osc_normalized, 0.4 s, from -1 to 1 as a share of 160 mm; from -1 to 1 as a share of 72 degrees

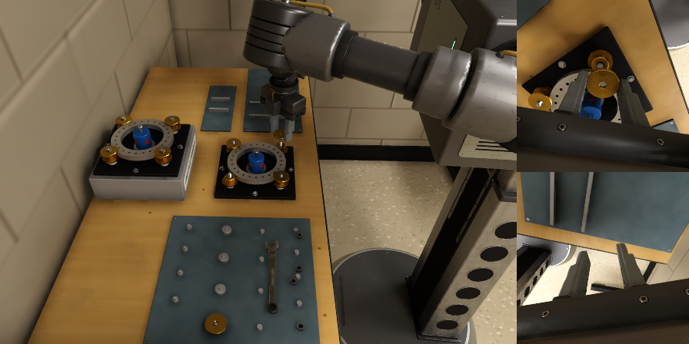R 410 -383 160, 0 0 -100, 50 -87 0, 36. L 420 -90 85, 0 0 -100, -75 66 0, 39. Base. Camera 399 752 727, 7 -73 -68, -100 -10 0

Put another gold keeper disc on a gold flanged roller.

[0.000, 0.000, 0.000, 0.000, 0.000, 0.000, 0.35, 0.000, -0.035, -0.122, 0.000, 0.000, 0.000, 0.99, 0.000, 0.000, 0.000]
